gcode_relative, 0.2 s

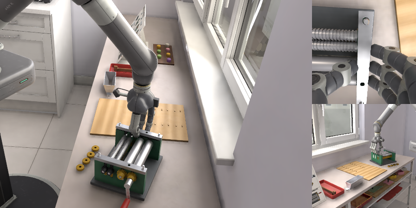R 552 250 133, 0 2 -100, -16 99 2, 14, tips 0 -21 176, 30 17 178, 0 17 178, -30 17 178. Base. Camera 961 -597 858, -32 78 -54, 89 44 10

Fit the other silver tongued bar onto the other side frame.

G91 G1 X0.8 Y0.2 Z-2.5 A0.0 B0.0 C0.0 S0.1
